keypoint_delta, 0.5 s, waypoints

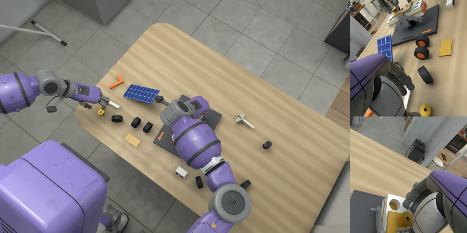R 72 939 356, -1 100 1, 77 1 63, 35, tips 15 22 125, 24 72 125, 6 72 125, -10 40 66. L -304 981 399, -1 100 1, -100 -1 -9, 38, tips 15 -20 124, 24 -73 126, 6 -73 125, -10 -41 66. Base. Camera 1058, 0 94 34, 100 0 0

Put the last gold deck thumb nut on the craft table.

R499500500486501522518501474t500500500i500501500m500501500r500500500 Lt500499500i500501500m500500500r500500500 B500500500
